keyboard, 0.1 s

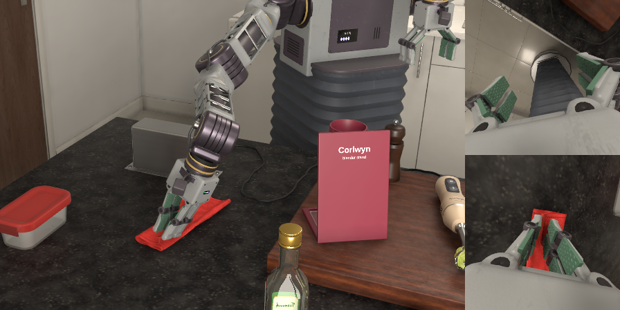R -117 724 1227, -41 91 -2, -71 -31 64, 15. L 506 491 1685, 0 100 0, -92 0 -39, 112. Camera 761, 1 41 91, 100 -2 0

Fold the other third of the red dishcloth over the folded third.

R> d4 r3 s3
